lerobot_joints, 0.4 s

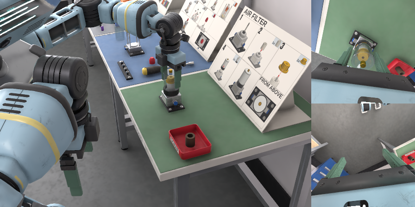R joints 153 51 -87 123 -60 101 -104, 379 -207 264, 0 0 -100, 0 100 0, 110. L joints 135 57 -103 88 -84 87 68, 564 382 98, 0 1 -100, 60 -80 0, 64. Torso joints 309. Base. Camera 558 -724 774, -4 82 -57, 100 1 -5
{"right_j1.pos": 153.3, "right_j2.pos": 50.7, "right_j3.pos": -87.2, "right_j4.pos": 123.4, "right_j5.pos": -59.5, "right_j6.pos": 100.6, "right_j7.pos": -104.0, "right_grip.pos": 100, "left_j1.pos": 135.2, "left_j2.pos": 56.5, "left_j3.pos": -103.1, "left_j4.pos": 88.4, "left_j5.pos": -83.7, "left_j6.pos": 87.2, "left_j7.pos": 67.5, "left_grip.pos": 58, "t1.pos": 308.7, "forward.pos": 0.0, "left.pos": 0.0, "turn_left.pos": 0.0}

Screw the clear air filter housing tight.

{"right_j1.pos": 153.3, "right_j2.pos": 50.7, "right_j3.pos": -87.2, "right_j4.pos": 123.4, "right_j5.pos": -59.5, "right_j6.pos": 100.6, "right_j7.pos": -104.0, "right_grip.pos": 100, "left_j1.pos": 134.5, "left_j2.pos": 56.7, "left_j3.pos": -102.0, "left_j4.pos": 88.6, "left_j5.pos": -84.2, "left_j6.pos": 87.5, "left_j7.pos": 63.2, "left_grip.pos": 38, "t1.pos": 308.8, "forward.pos": 0.0, "left.pos": 0.0, "turn_left.pos": 0.0}
